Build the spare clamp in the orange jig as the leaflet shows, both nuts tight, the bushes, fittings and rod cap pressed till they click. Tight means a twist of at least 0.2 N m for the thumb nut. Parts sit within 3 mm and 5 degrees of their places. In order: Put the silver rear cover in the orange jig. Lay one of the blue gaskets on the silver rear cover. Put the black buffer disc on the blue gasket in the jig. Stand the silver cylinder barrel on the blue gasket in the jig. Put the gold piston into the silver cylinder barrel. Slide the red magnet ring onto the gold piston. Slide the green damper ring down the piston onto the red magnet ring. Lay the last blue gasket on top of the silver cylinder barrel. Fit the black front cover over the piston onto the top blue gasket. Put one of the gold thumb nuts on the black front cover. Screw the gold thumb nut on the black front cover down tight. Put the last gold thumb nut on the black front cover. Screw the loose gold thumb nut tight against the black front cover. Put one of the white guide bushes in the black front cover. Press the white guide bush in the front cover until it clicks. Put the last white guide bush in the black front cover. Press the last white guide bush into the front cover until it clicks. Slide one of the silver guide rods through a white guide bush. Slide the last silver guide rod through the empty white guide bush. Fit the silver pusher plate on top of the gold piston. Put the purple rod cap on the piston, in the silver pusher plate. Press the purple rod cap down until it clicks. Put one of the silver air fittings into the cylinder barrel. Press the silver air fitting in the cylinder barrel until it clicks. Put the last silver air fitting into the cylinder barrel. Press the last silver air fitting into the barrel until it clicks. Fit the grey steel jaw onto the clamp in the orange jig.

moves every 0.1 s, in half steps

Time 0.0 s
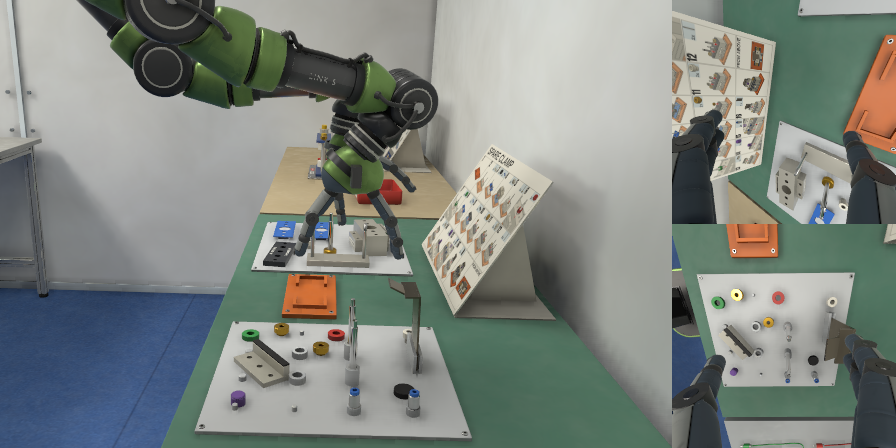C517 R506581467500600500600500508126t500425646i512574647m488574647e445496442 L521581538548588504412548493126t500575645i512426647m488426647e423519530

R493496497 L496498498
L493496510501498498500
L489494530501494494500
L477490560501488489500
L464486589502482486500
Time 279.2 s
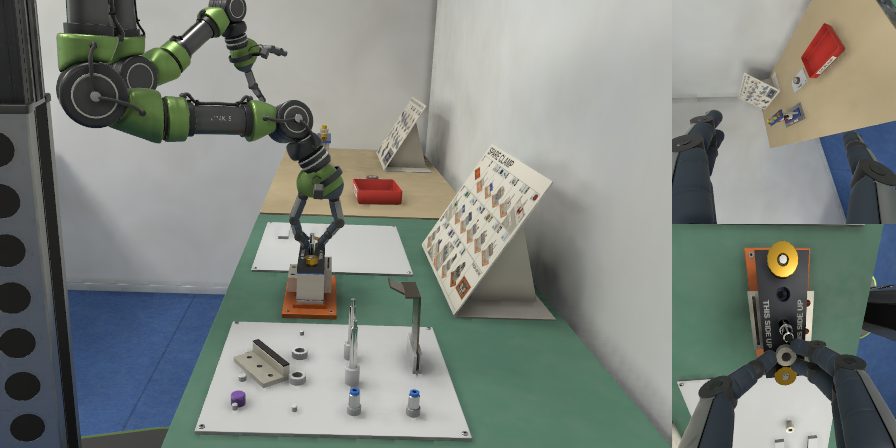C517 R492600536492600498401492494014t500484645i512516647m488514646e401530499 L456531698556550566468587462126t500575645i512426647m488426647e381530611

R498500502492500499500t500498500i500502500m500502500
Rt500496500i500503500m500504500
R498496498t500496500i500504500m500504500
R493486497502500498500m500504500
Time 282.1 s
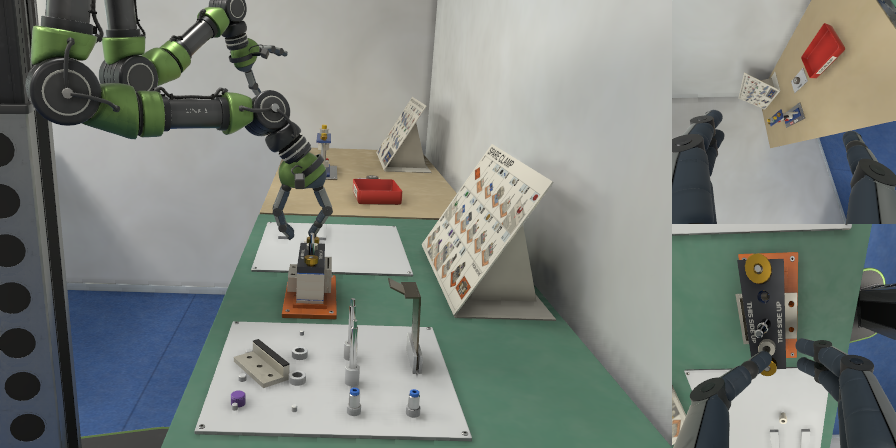C517 R485595535500600500400500494027t500477645i512521647m488521646e392528493 L456531698556550566468587462126t500575645i512426647m488426647e382530611

R502482579500498500500i500502500
R504502609500496500500
R505524629
R506538635500496500500
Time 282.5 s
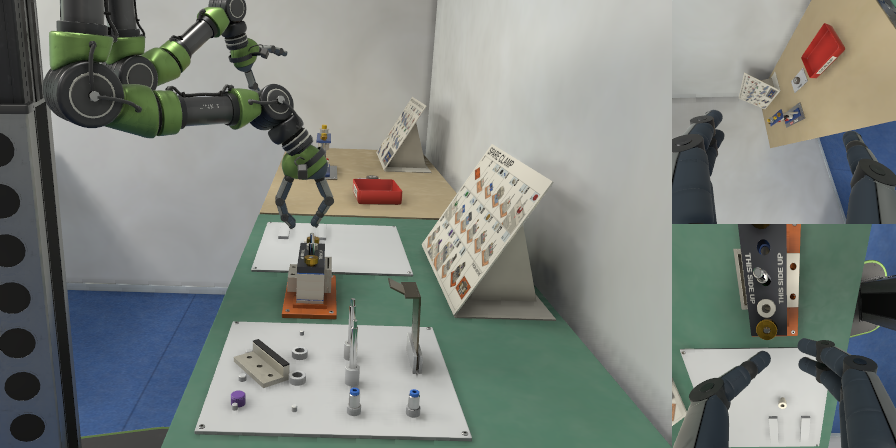C517 R486594550500600500400500493030t500477645i512523647m488523646e401530496 L456530698556550566468587462126t500575645i512426647m488426647e382530611

R504546635500496500500
R504548635500496500500
R502548636502496500500
R504548635502496500500
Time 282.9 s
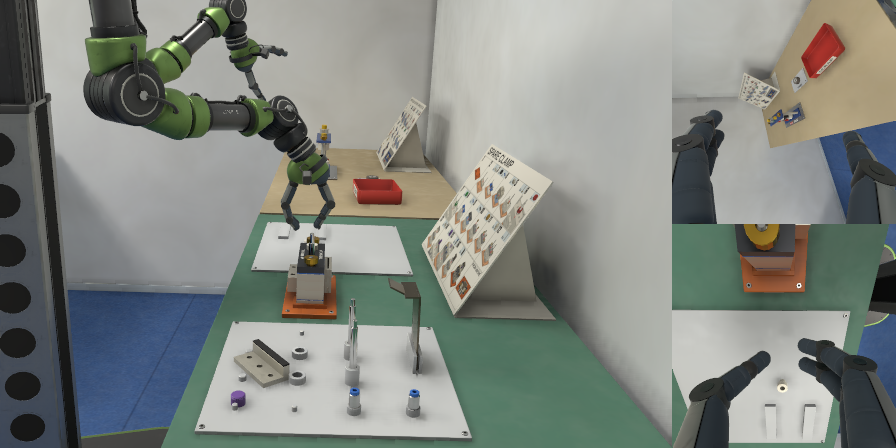C517 R487602573500600499400500491030t500477645i512523647m488523646e413530508 L456531698556550566468587462126t500575645i512426647m488426647e381530611

R504548633502496500500
R505548627502496500500
R502546601502496500500
R501542571
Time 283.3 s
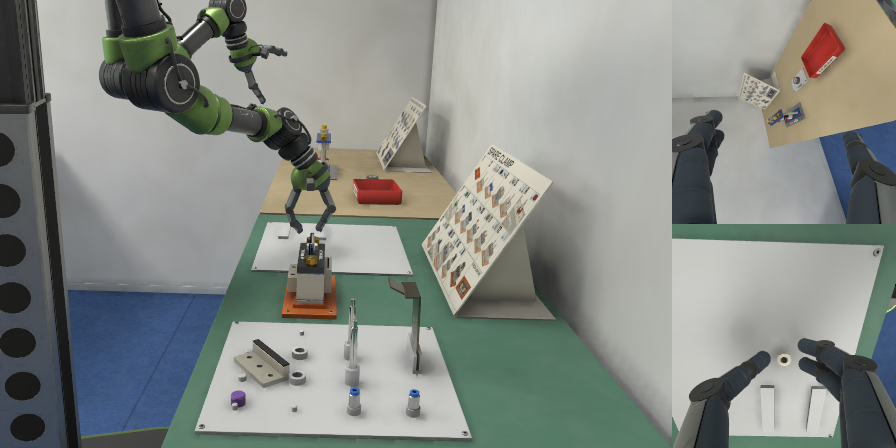C517 R488609591500600499401500489030t500477645i512523647m488523646e424525525 L456531698556550566468587462126t500575645i512426647m488426647e381530611

R499528537
hold
R498504502
hold
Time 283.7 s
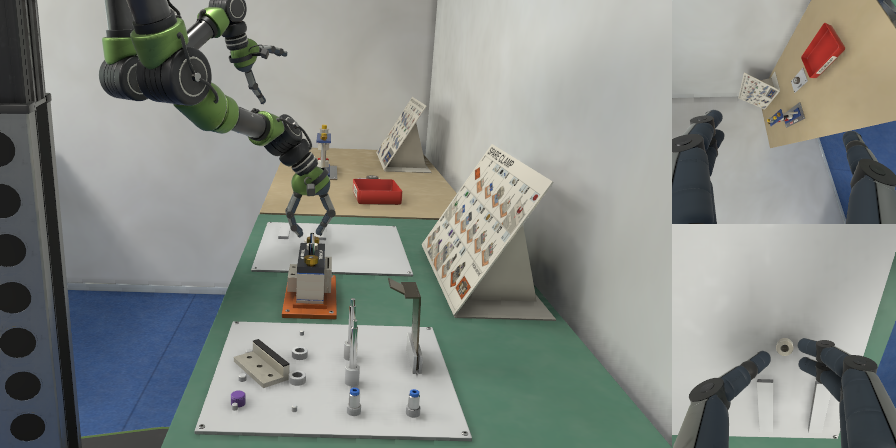C517 R488614598500600500401500488030t500477645i512523647m488523646e426523531 L456531698556550566468587462126t500575645i512426647m488426647e381530611

hold
hold
hold
hold
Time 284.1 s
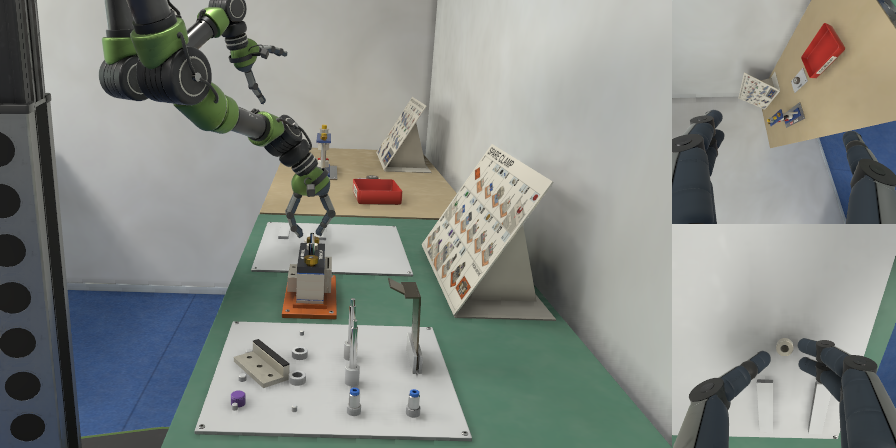C517 R488614599500600500401500488030t500477645i512523647m488523646e427523531 L456531698556550566468587462126t500575645i512426647m488426647e381530611

hold
R499498496
hold
hold
R500498498
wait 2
R498512498
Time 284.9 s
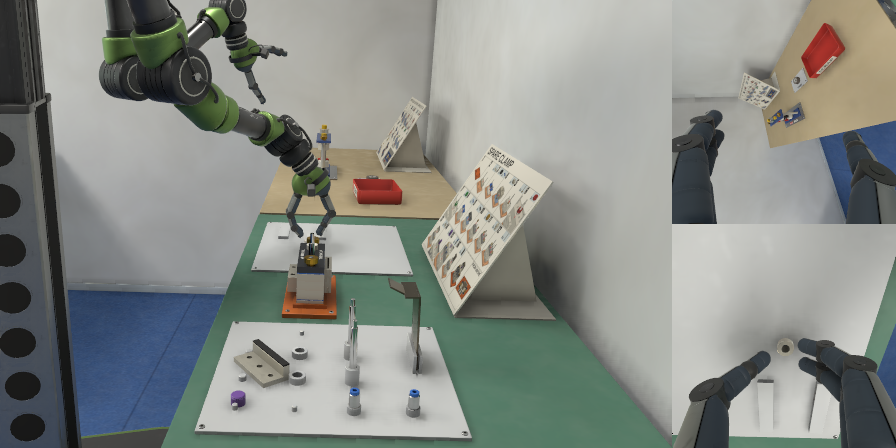C517 R488614598500600500401500488030t500477645i512523647m488523646e427523531 L456531698556550566468587462126t500575645i512426647m488426647e381530611

R498524498
R498530498
R498528498
R500518498
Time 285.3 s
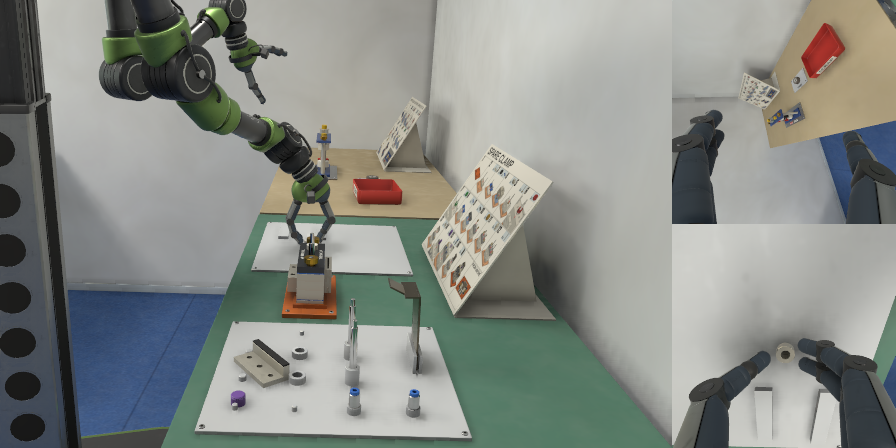C517 R488619599500600500401500488030t500477645i512523647m488523646e428522533 L456531698556550566468587462126t500575645i512426647m488426647e381530611

hold
hold
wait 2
Rt500508500i500491500m500492500
Rt500502500i500498500m500499500
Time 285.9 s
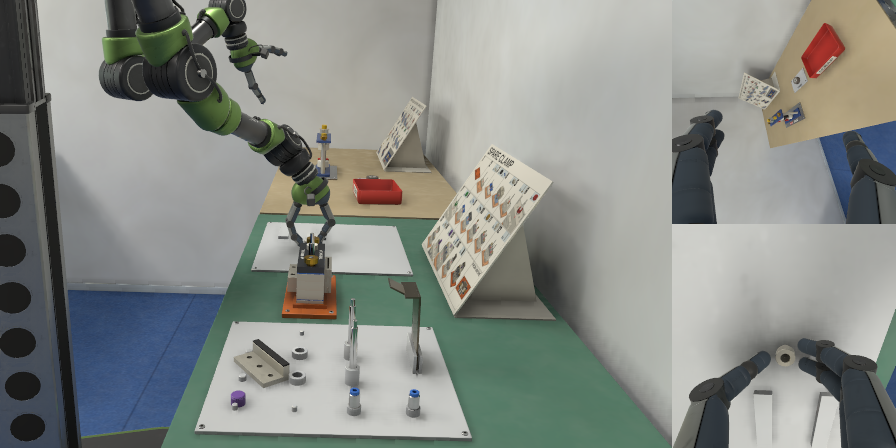C517 R488620598500600500401500488029t500477645i512523647m488523646e429522533 L456531698556550566468587462126t500575645i512426647m488426647e381530611

Rt500505499i500496499m500496499
Rt500505500i500494500m500495500
Rt500504500i500495500m500496500
Rt500504501m500497501
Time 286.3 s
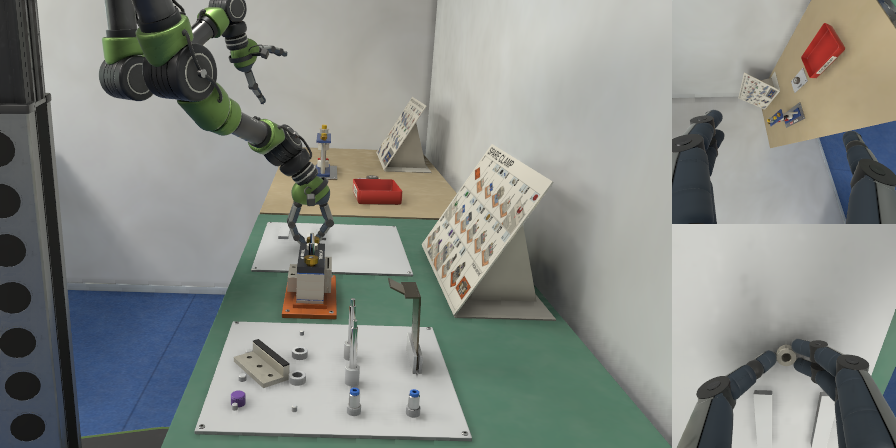C517 R488620598500600500401500488017t500483645i512517647m488518646e429522533 L456531698556550566468587462126t500575645i512426647m488426647e381530611

Rt500501500i500499500m500501500
Rt500503499i500497499m500498499
Rt500506497i500494498m500495498
Rt500508496i500493497m500493497
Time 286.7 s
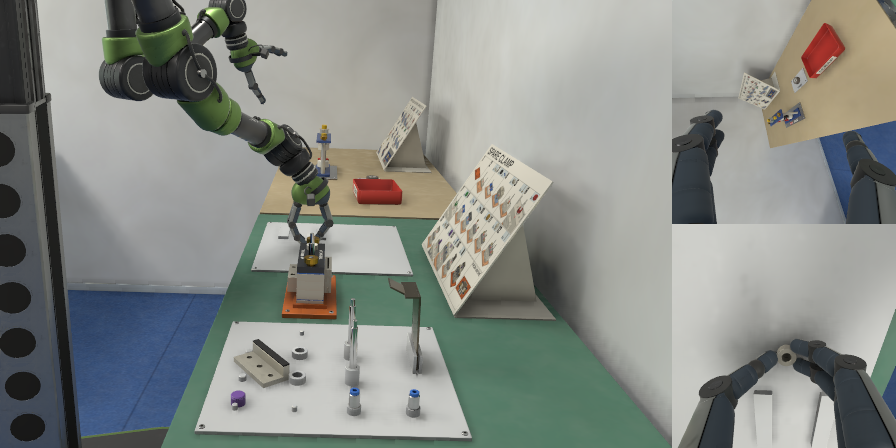C517 R488620598500600500401500488014t500485645i512515647m488516646e429522533 L456531698556550566468587462126t500575645i512426647m488426647e381530611

R499488496t500507497m500494498
R499470492t500507497i500493497m500494498
R499448474498502500500t500507498i500493498
R500432445494504501500
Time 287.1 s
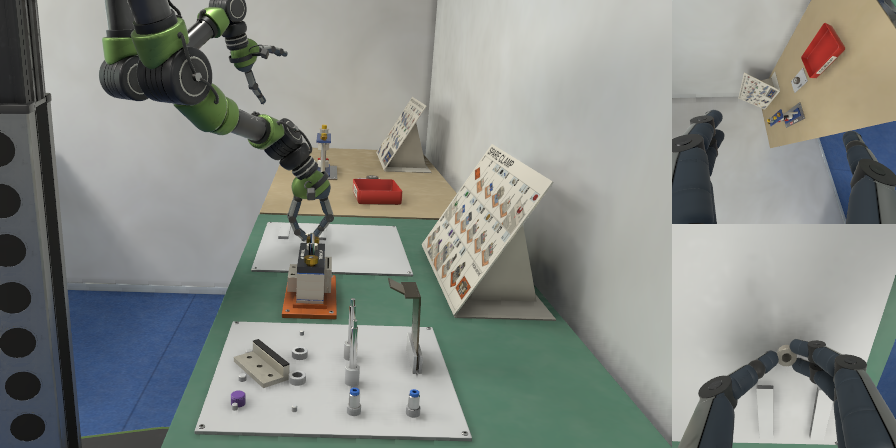C517 R488616597500600500401500488013t500485644i512515646m488516646e427523531 L456531698556550566468587462126t500575645i512426647m488426647e381530611

R501422416492508499500
R501420394490510500500
R501422382490512500500
R502424378490512500500
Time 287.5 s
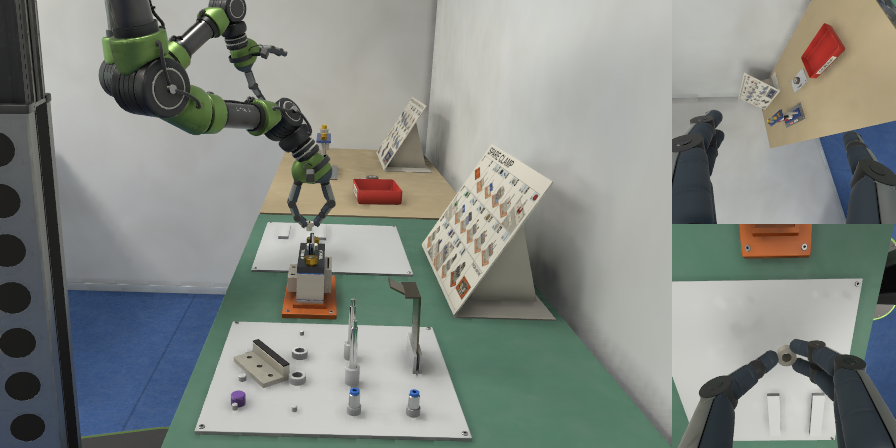C517 R489602580500600495400500494013t500485645i512515647m488516646e420528518 L456531698556550566468587462126t500575645i512426647m488426647e381530611

R502424376488512500500
R502426376488512500500
R502426376487512498500
R502426376487512498500
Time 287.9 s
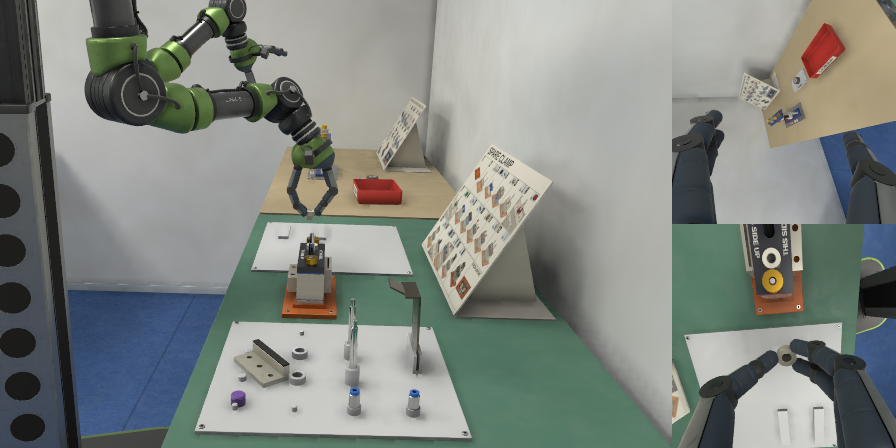C517 R490590561500599489400500500013t500485645i512515647m488516646e412530507 L456531698556550566468587462126t500575645i512426647m488426647e381530611

R502426376487512498500
R502426376487512498500
R504430375487512498500
R503438371486512499500
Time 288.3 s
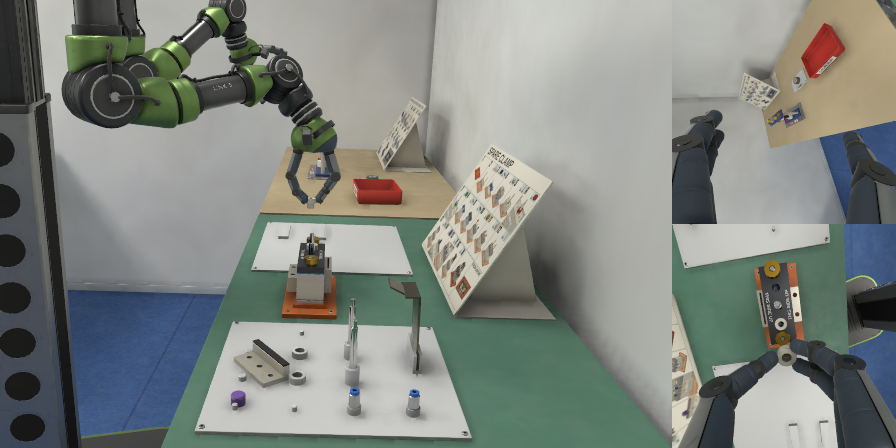C517 R490580543500599484400501506013t500485645i512515647m488516646e405530500 L456531698556550566468587462126t500575645i512426647m488426647e381530611

R504466375487512498500
R501510384487512498500
R501560406489508498500
R499598439
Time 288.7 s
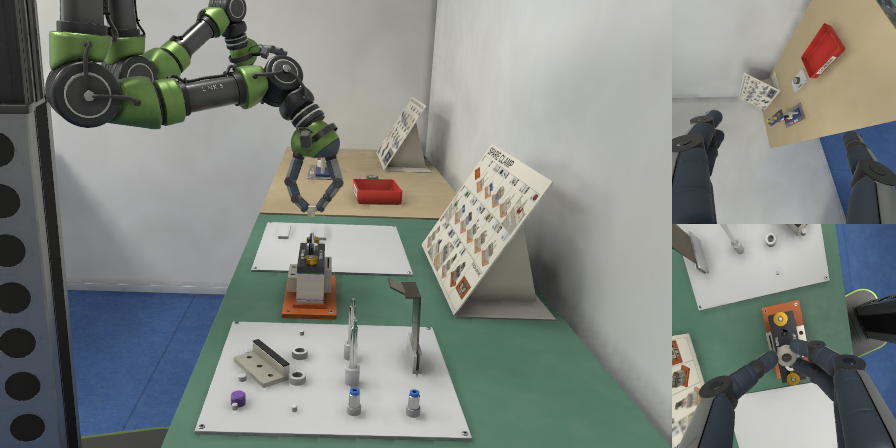C517 R491581523499597477401502513013t500485645i512515647m488516646e398529497 L456531698556550566468587462126t500575645i512426647m488426647e381530611

R498608468496502499500
R497598486
R497570494
R498538498
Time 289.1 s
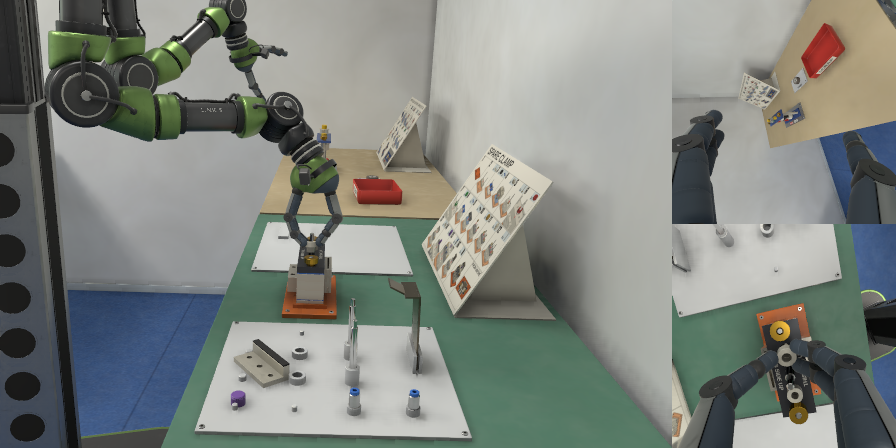C517 R491596520499597476401502513013t500485645i512515647m488516646e398529497 L456531698556550566468587462126t500575645i512426647m488426647e382530611

hold
hold
hold
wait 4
R502504500496502503500
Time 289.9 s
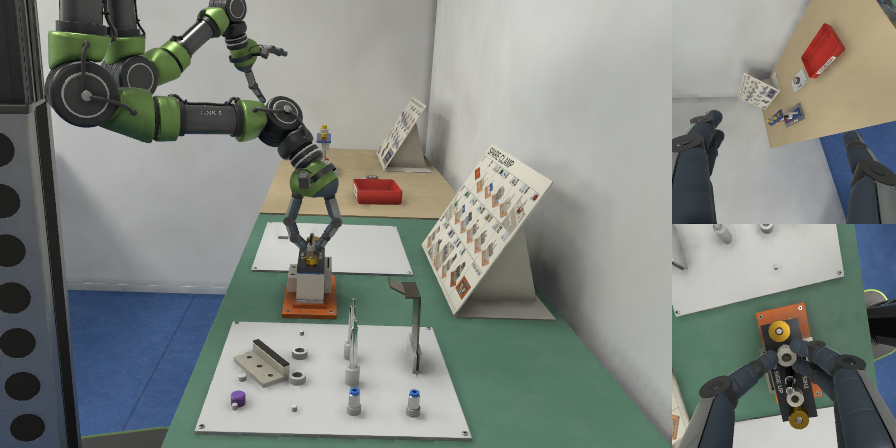C517 R491597520500597476401503513013t500485645i512515647m488516646e398529497 L456531698556550566468587462126t500575645i512426647m488426647e381530611

R504510499495504505500
R504512499495502505500
R502510500
hold
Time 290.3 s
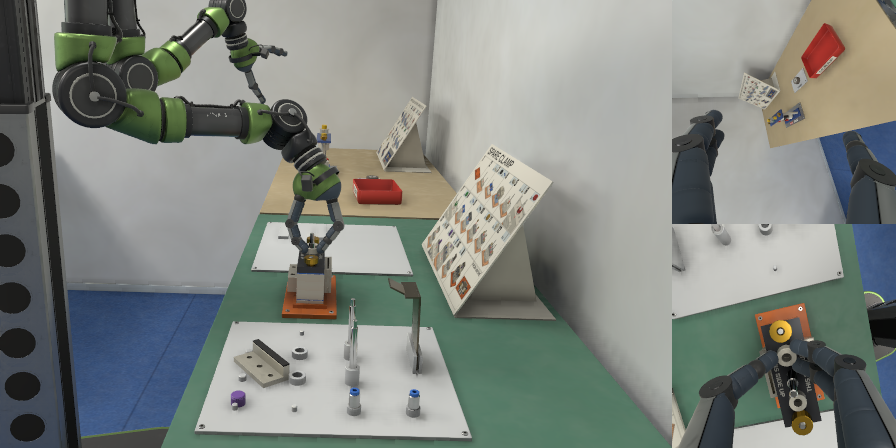C517 R492599520497596474401501514013t500485645i512515647m488516646e400530498 L456531698556550566468587462126t500575645i512426647m488426647e381530611

hold
R498500500
hold
R498500502
R498500502502500500500
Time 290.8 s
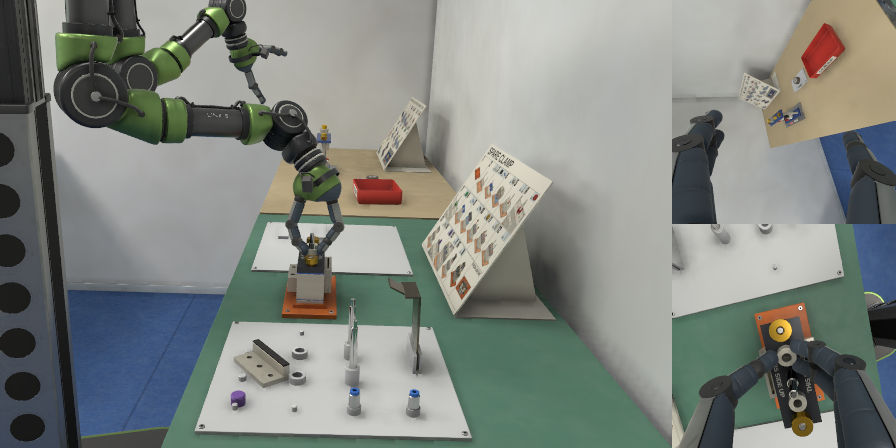C517 R492599521497596473401501514013t500485645i512515647m488516646e401530498 L456531698556550566468587462126t500575645i512426647m488426647e381530611

R498500500506500501500
R500500498510500500500
R499500494516500499500
R499502492520500500500
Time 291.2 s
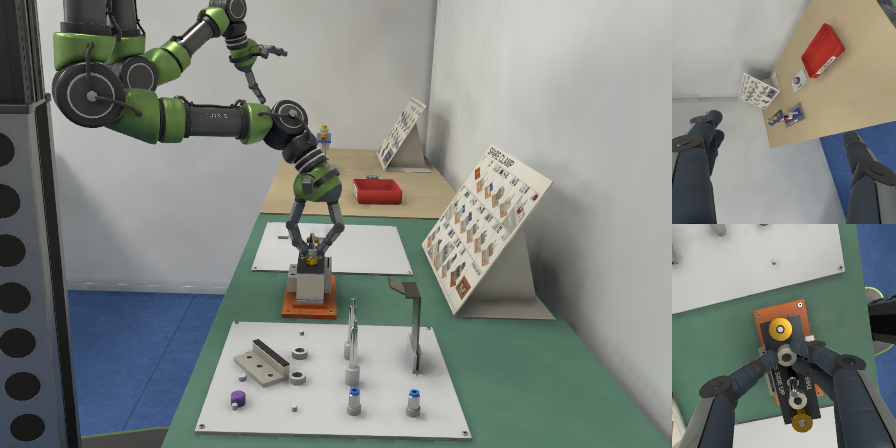C517 R492599521497597478401500514013t500485645i512515647m488516646e400530498 L456531698556550566468587462126t500575645i512426647m488426647e381530611

R498502490524500500500
R498502490524500500500
R499500492518500499500
hold
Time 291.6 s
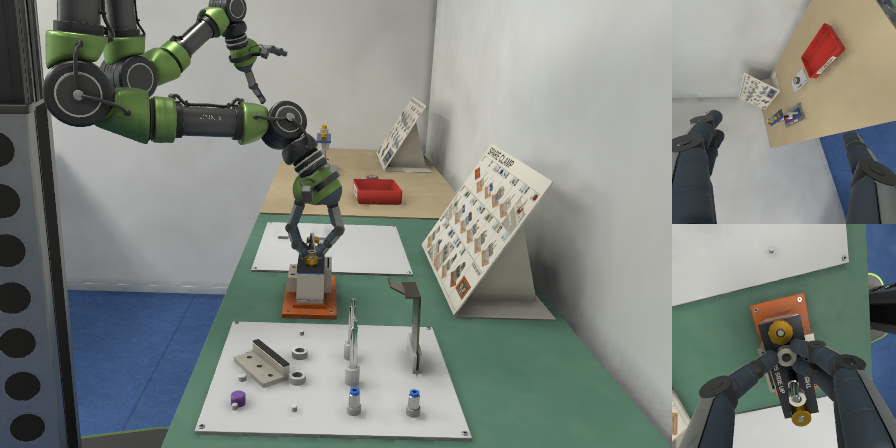C517 R492600520497600491401498514013t500485645i512515647m488516646e396529497 L456531698556550566468587462126t500575645i512426647m488426647e381530611

hold
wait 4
R498500498
R496500499
hold
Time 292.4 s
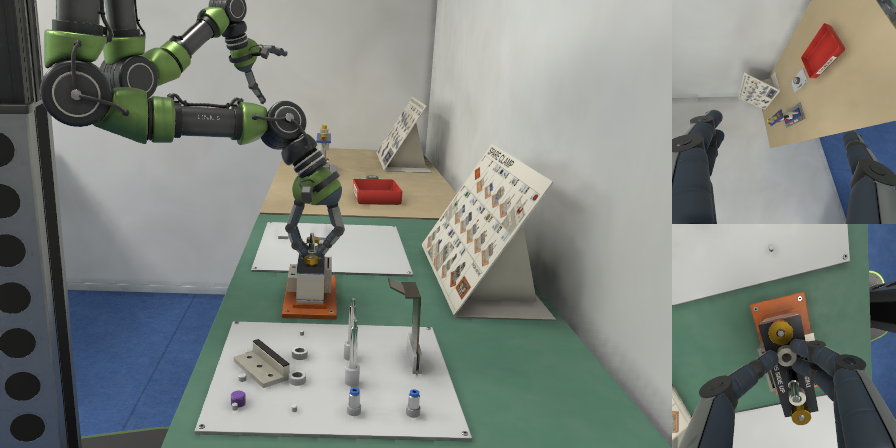C517 R492600520497600492401498514013t500485645i512515647m488516646e396529497 L456531698556550566468587462126t500575645i512426647m488426647e381530611

hold
hold
R500500498506500501500t500505498i500494498m500496499
R499502496510500500500t500502500i500498500m500499500
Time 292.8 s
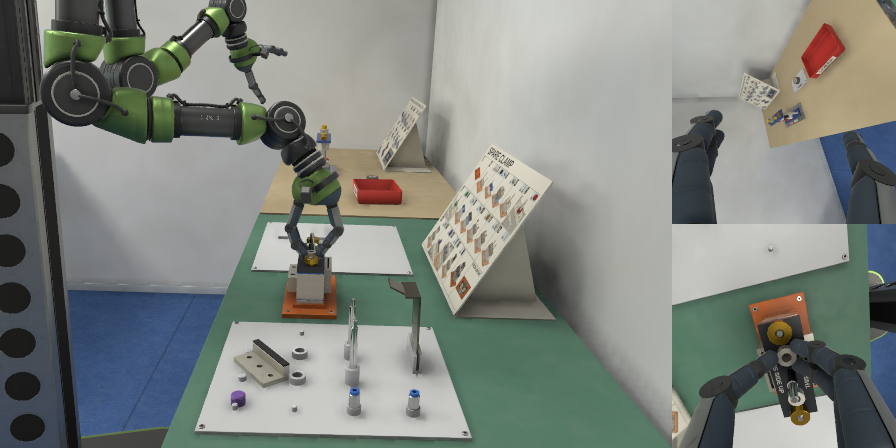C517 R491600520497600493401498514013t500485645i512515647m488516646e396529497 L456531698556550566468587462126t500575645i512426647m488426647e381530611

Rt500499500i500501500m500501500
R497502496t500498500i500502500m500502500
Rt500497500i500503500m500503500
R496496499t500496500i500504500m500504500
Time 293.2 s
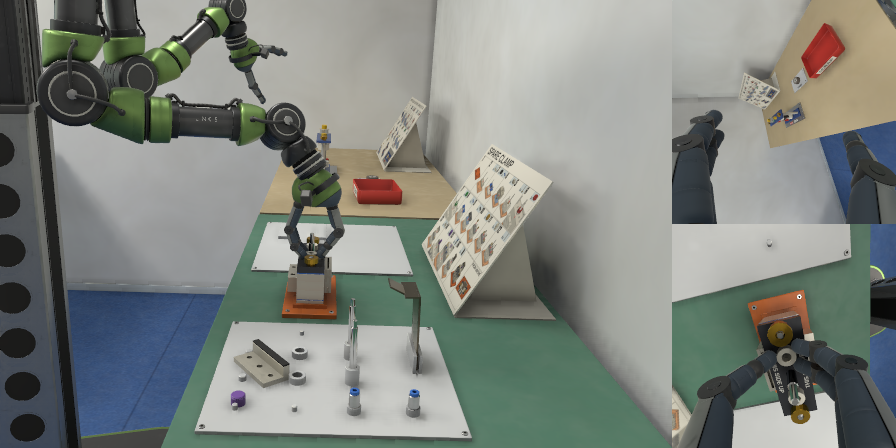C517 R491600519497600497401497514017t500483645i512517647m488518646e395529497 L456531698556550566468587462126t500575645i512426647m488426647e381530611

R490488500502500500500
R480480502504500497500t500496500i500503500m500501500
R466484504505500495500m500501500
R458494504507500495500
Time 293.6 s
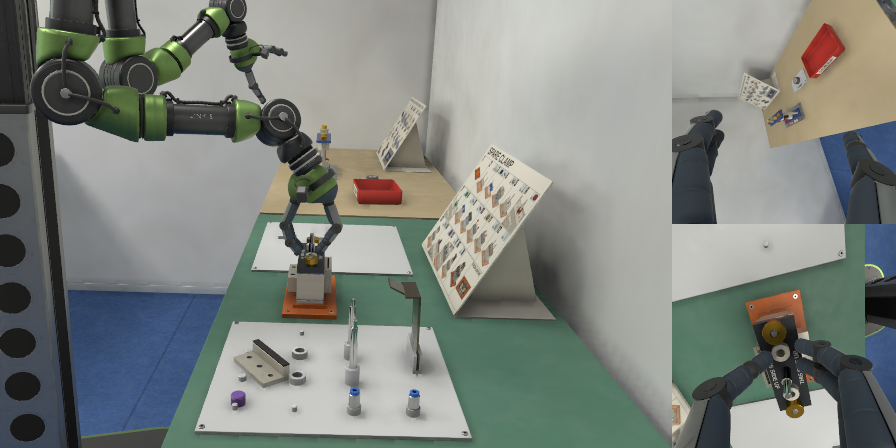C517 R490598520497600498401498514024t500479645i512520647m488521646e392529496 L456531698556550566468587462126t500575645i512426647m488426647e381530611

R466506502505500495500
R480518500
R492522499
R494528499
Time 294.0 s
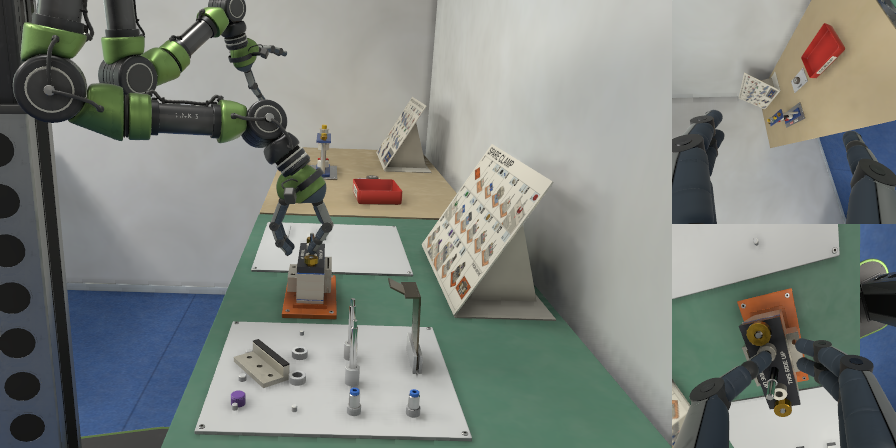C517 R486599520501600500401501514026t500478645i512521647m488521646e387528495 L456530698556550566468587462126t500575645i512426647m488426647e381530611

hold
R492526499t500499502
hold
R492520499t500498503
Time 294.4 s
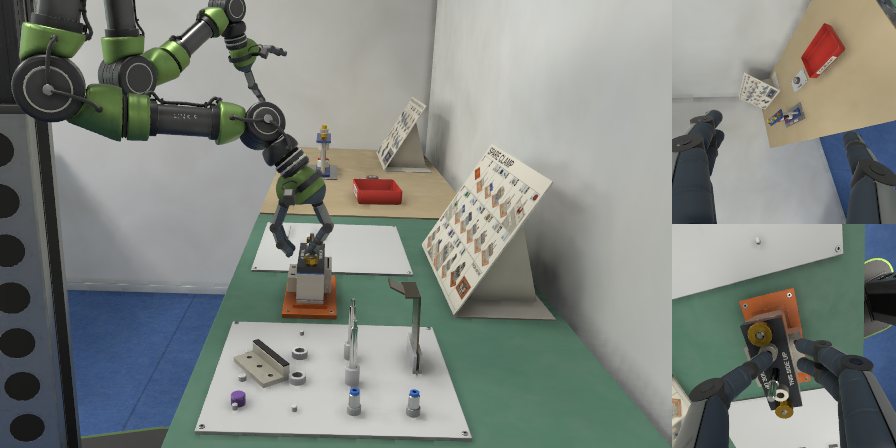C517 R486599520503600500401503514025t500479644i512521647m488521646e387528494 L456531698556550566468587462126t500575645i512426647m488426647e381530611

R492508499
R492496499t500497503
R494484499
R496476499
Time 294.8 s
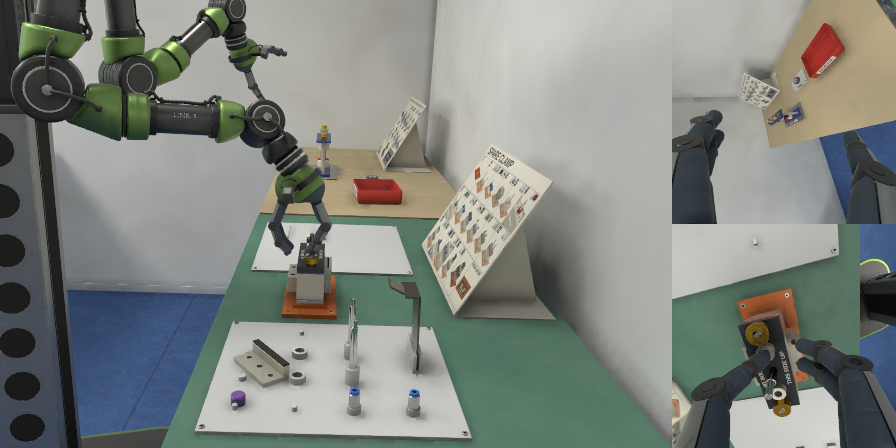C517 R485598520502600500401502514027t500476646i512521647m488521646e387528494 L456531698556550566468587462126t500575645i512426647m488426647e381530611

R498476498
Rt500501499
Rt500502498
hold
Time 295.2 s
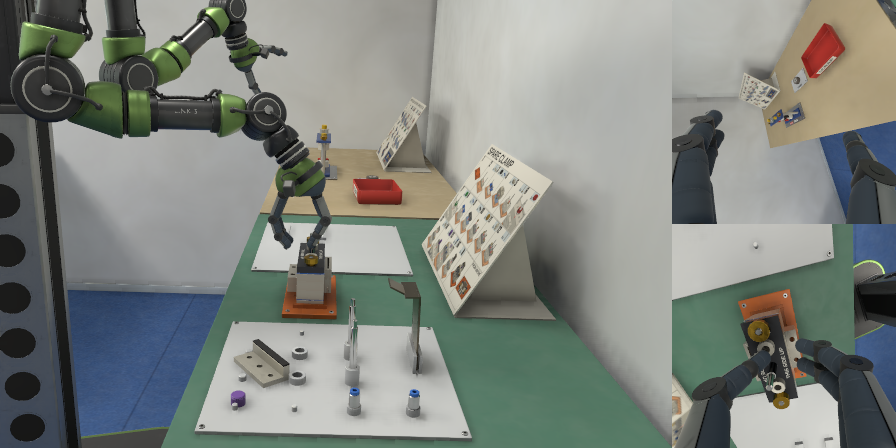C517 R485595520500600500401500514027t500477646i512521647m488521646e387527494 L456530698556550566468587462126t500575645i512426647m488426647e382530611

hold
hold
R507488480500504500500i500499499m500501500
R515480459500510500500t500504499i500495499m500497500
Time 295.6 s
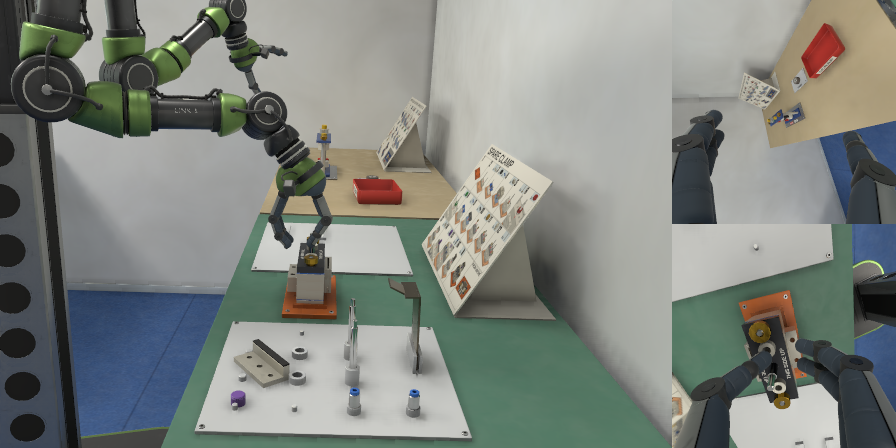C517 R485595519500600500401500515026t500478645i512520647m488521646e387527494 L456531698556550566468587462126t500575645i512426647m488426647e382530611

R527476426500516500500t500501500i500499499m500498500
R535482402500522500500t500506498i500495499m500496499
R542488385500526500500t500499500i500501500m500500501
R543494378500528500500t500499501
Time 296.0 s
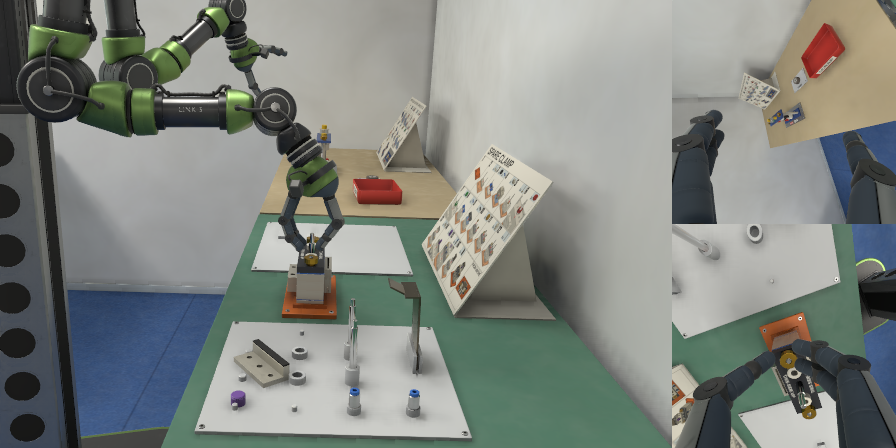C517 R491592504499600501404499527020t500481644i512517646m488519646e388528499 L456531698556550566468587462126t500575645i512426647m488426647e382530611

R544498374500528500500m500501501
R544498374498528500500
R546500374498528500500
R544500374498528500500
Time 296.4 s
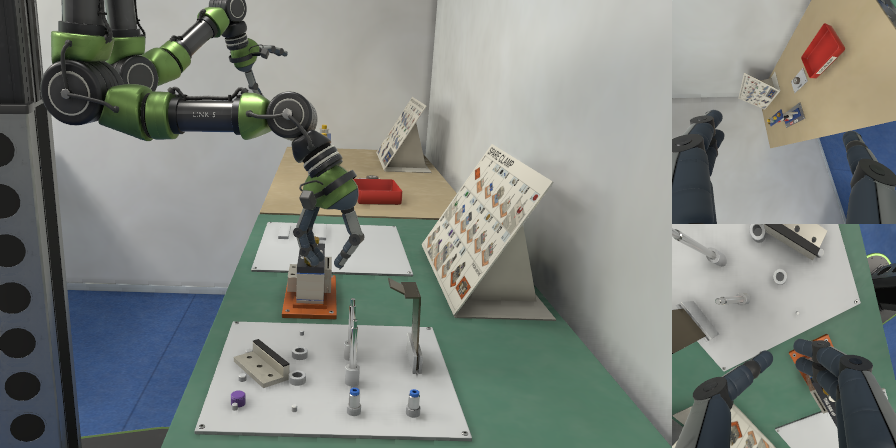C517 R499592484499600501409499541023t500479646i512519646m488520647e397529503 L456531698556550566468587462126t500575645i512426647m488426647e382530611

R544500374498528500500
R541502381498526500500
R533508404498522500500
R522516433498516500500
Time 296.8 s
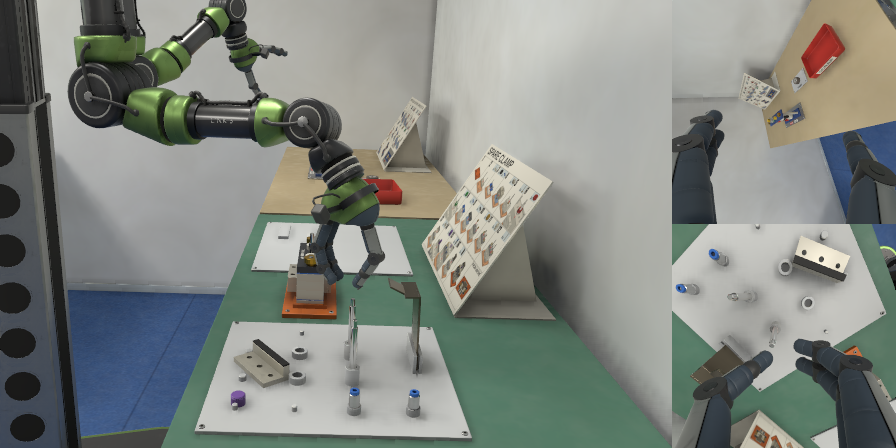C517 R506593466499600501416498554023t500479646i512519646m488520647e408530501 L456530698556550566468587462126t500575645i512426647m488426647e381530611

R512516463
hold
hold
hold
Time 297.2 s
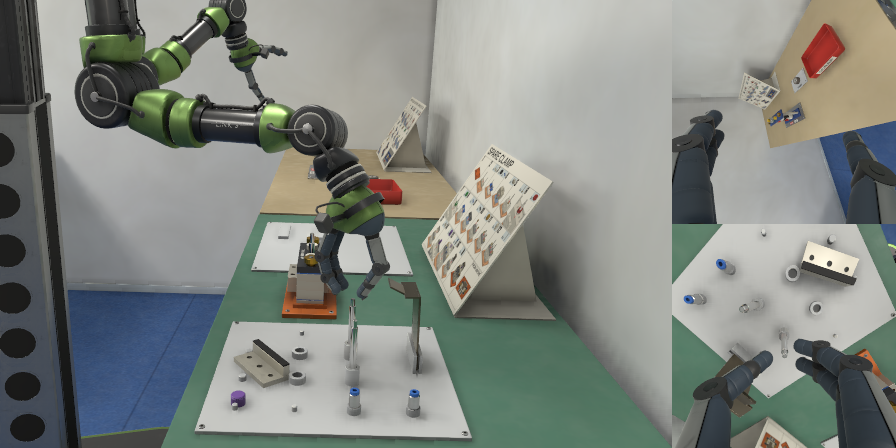C517 R507595463499600501417499556023t500479646i512519646m488520647e411530500 L456530698556550566468587462126t500575645i512426647m488426647e381530611

R498498500500500500500
hold
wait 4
R498520502500500498500
R497538505
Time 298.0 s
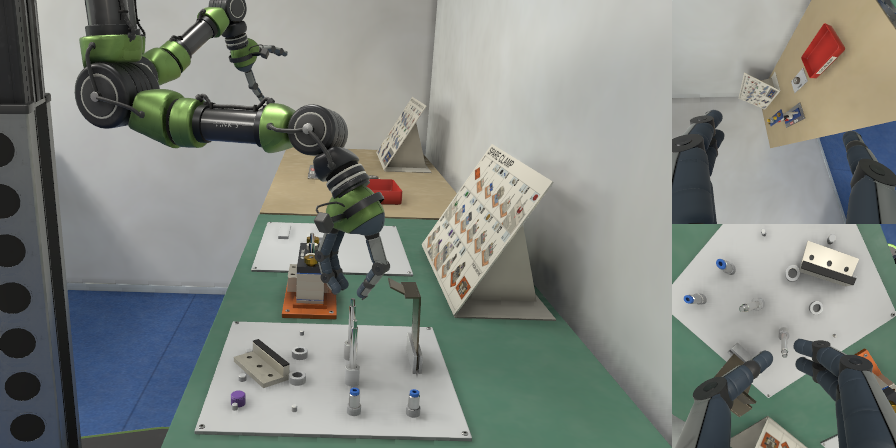C517 R507595463499600501417499556023t500479646i512519646m488520647e411530500 L456530698556550566468587462126t500575645i512426647m488426647e381530611

R497548505498500498500
R496544503
R498530500
R498514500500500498500
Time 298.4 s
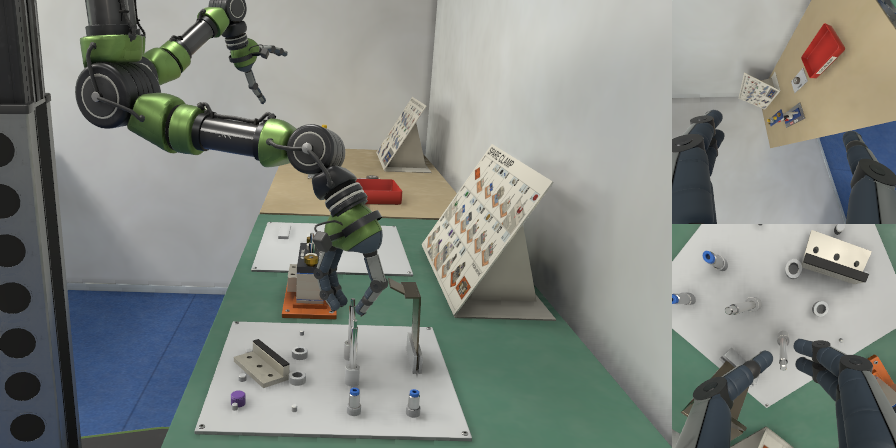C517 R506602463499600500417499556023t500479646i512519646m488520647e412530500 L456531698556550566468587462126t500575645i512426647m488426647e381530611

hold
R498500500
hold
hold
Rt500508500m500486499
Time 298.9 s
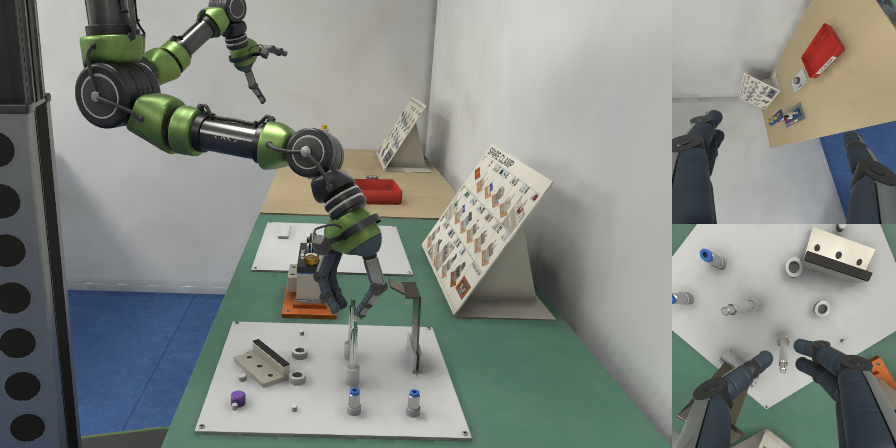C517 R507603464500600500417500556023t500479646i512519646m488520647e411530500 L456530698556550566468587462126t500575645i512426647m488426647e381530611

hold
Rt500507500
Rm500495499
Rt500502499m500497498
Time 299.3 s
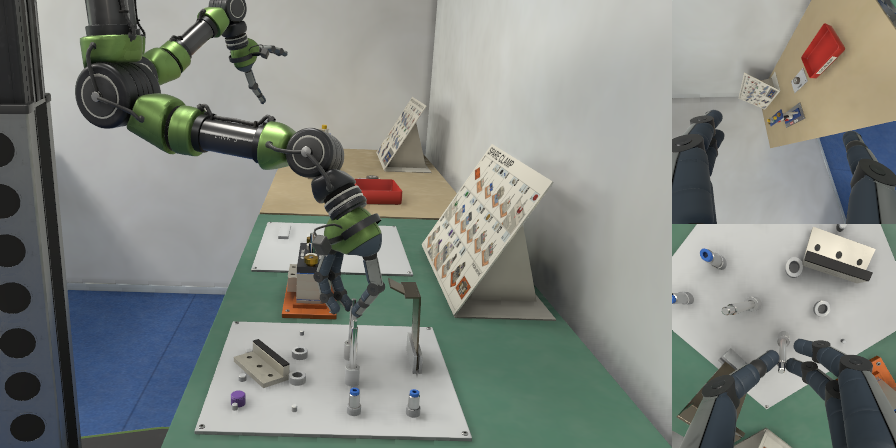C517 R507603464500600500417500556010t500486646i512519646m488508647e411530500 L456531698556550566468587462126t500575645i512426647m488426647e381530611

Rt500504499m500495497
Rt500505498m500494496
Rt500505498m500493496
Rt500506498m500492496
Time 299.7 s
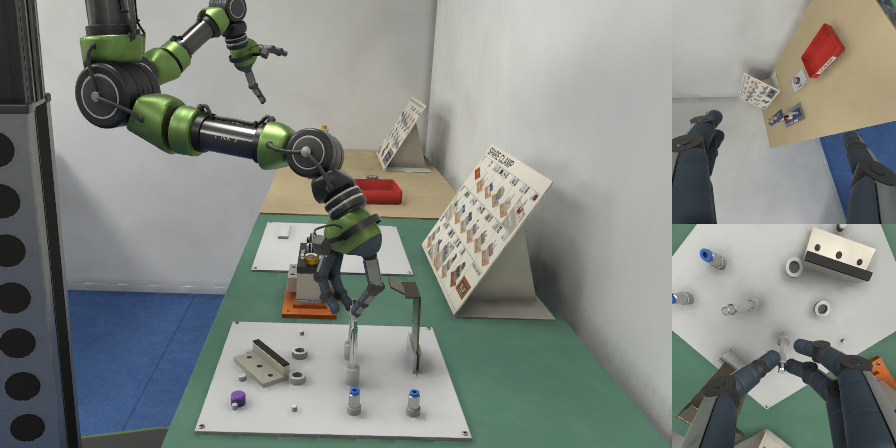C517 R507603464500600500417500556009t500487645i512519646m488507645e411530500 L456531698556550566468587462126t500575645i512426647m488426647e381530611

Rm500491497
hold
hold
R498480500
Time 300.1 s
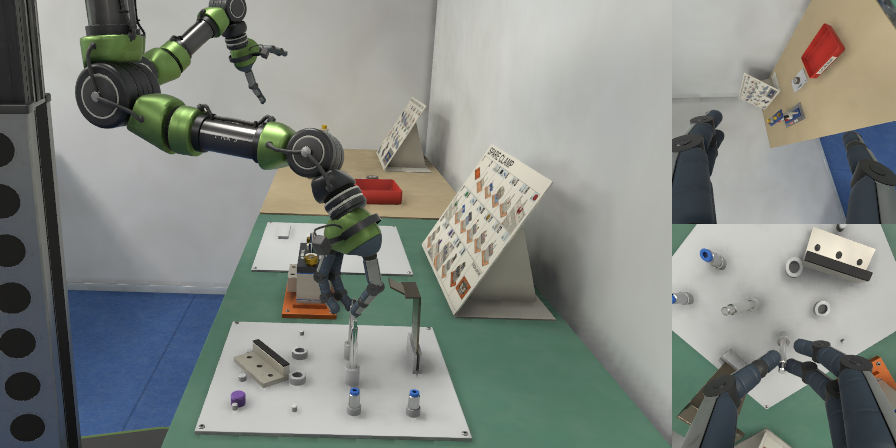C517 R507603464500600500417500556008t500488645i512519646m488507646e411530500 L456530698556550566468587462126t500575645i512426647m488426647e381530611

R498460498
R498444498
R496438503
R494432521500496500500
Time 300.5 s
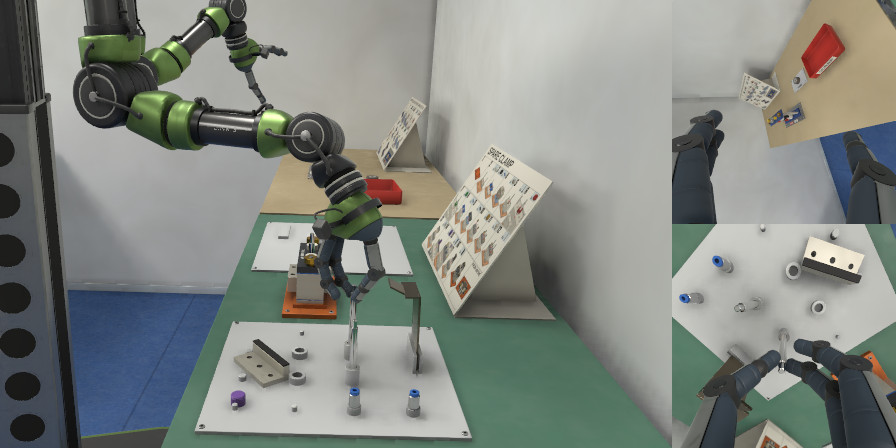C517 R507596463500600500417500556008t500488645i512519646m488507646e410530500 L456530698556550566468587462126t500575645i512426647m488426647e381530611

R488428545500492500500
R481426575500488500500
R475426596500484500500
R472430613502482502500
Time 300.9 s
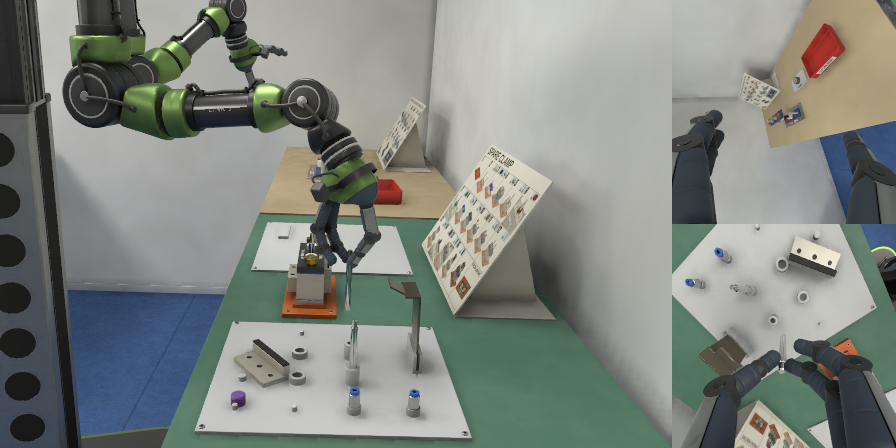C517 R504584473500600499414501551008t500488645i512519646m488507646e405530502 L456530698556550566468587462126t500575645i512426647m488426647e381530611

R469432620502480502500
R470436623502480502500
R468436624502480500500
R470436623502480500500
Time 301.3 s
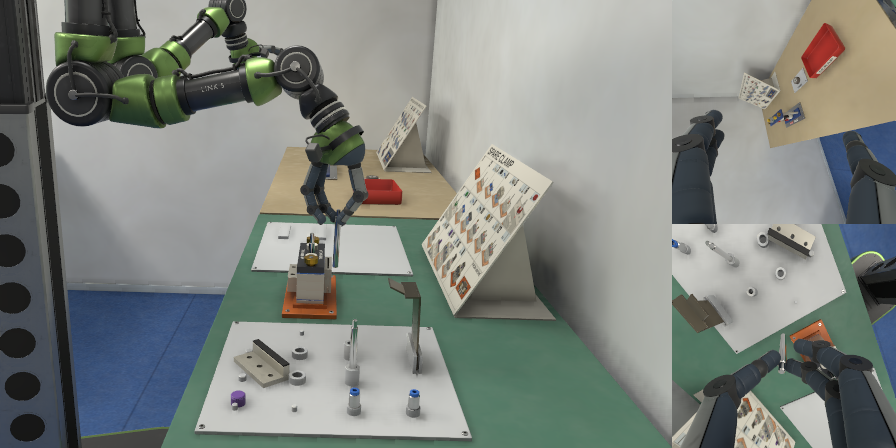C517 R500574493500600499409500541008t500488645i512519646m488507646e398530502 L456531698556550566468587462126t500575645i512426647m488426647e381530611

R468436626502480500500
R468438626500480502500
R468444626500480502500
R468464628502480502500
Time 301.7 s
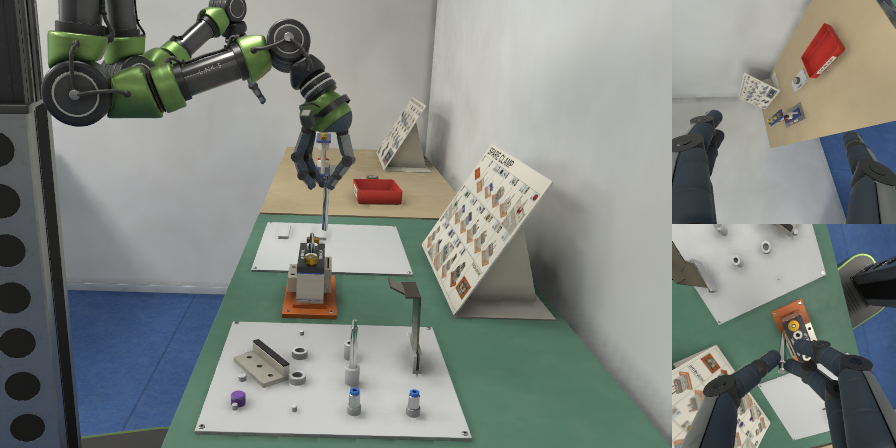C517 R495564513500600499405500531008t500488645i512519646m488507646e397529499 L456531698556550566468587462126t500575645i512426647m488426647e381530611

R470490625502480500500
R474538604502484500500
R479578577502488500500
R488592543502492502500
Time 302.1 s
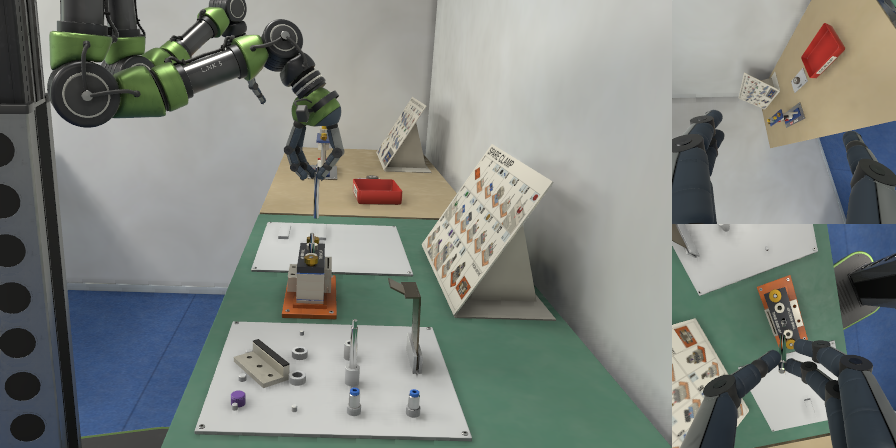C517 R491565530500600499403501523008t500488645i512519646m488507646e398529497 L456531698556550566468587462126t500575645i512426647m488426647e381530611

R492580522
R497550507
R498526500
hold
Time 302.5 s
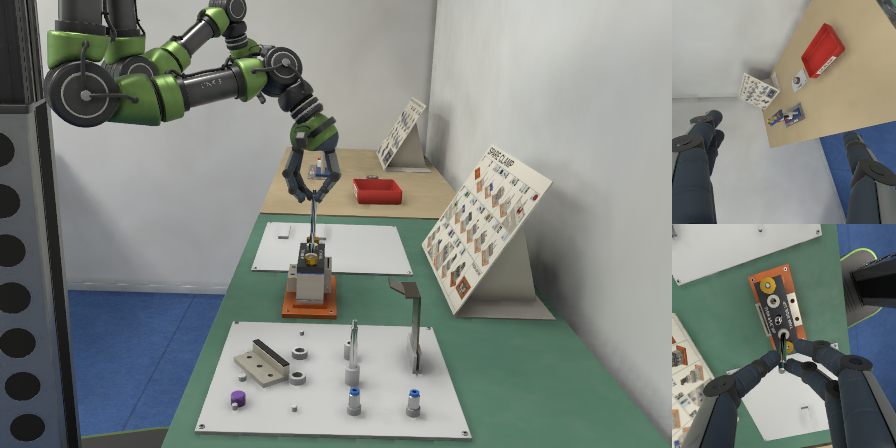C517 R490577534500600500402500520008t500488645i512519646m488507646e398529496 L456531698556550566468587462126t500575645i512426647m488426647e381530611

hold
hold
hold
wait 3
R496504501502500498500
